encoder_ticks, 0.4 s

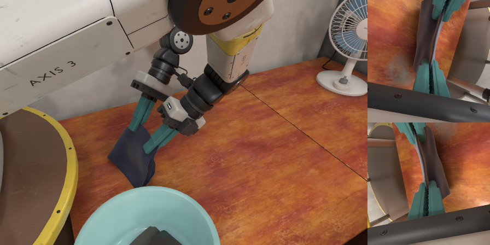R joints 9 60 28 94 -13 69 -63, 460 7 98, -64 17 -75, 77 7 -64, 4. L joints 17 53 18 101 -6 66 -74, 452 102 98, -60 -28 -74, -76 -7 64, 3. Camera 311 -428 547, 38 68 -62, 89 -46 3
2147,2735,2372,3119,1899,2836,1331,4,2237,2652,2251,3196,1981,2794,1211,3

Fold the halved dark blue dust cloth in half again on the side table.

2121,2820,2354,2963,1886,2903,1308,0,2223,2735,2239,3051,1969,2854,1201,3
